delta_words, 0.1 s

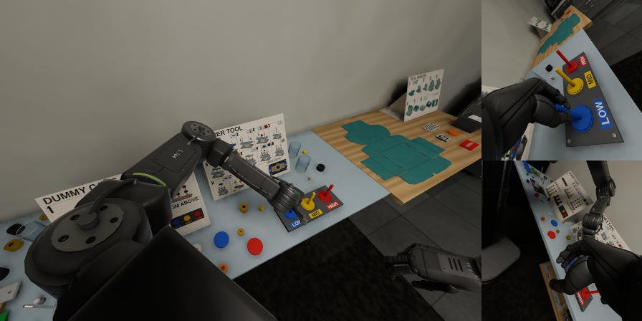R 351 423 57, 0 100 0, -87 0 49, 30, tips 13 18 104, 20 61 105, 5 61 105, -8 34 56, -18 33 50. L 203 574 307, 3 100 4, -71 5 -70, 4, tips 13 -30 105, 20 -45 105, 5 -48 105, -8 -35 48, -18 -35 44. Base. Head 35 46. Camera 655, 0 72 69, 100 0 0

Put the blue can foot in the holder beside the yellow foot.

R right 0 open 1t500500500m500500499r500500500l500500500 L right 3 down 1 away 2 tipnear 2 tipleft 2 close 4t501493498i499504498m500503499r500500500l500500500 B500500500
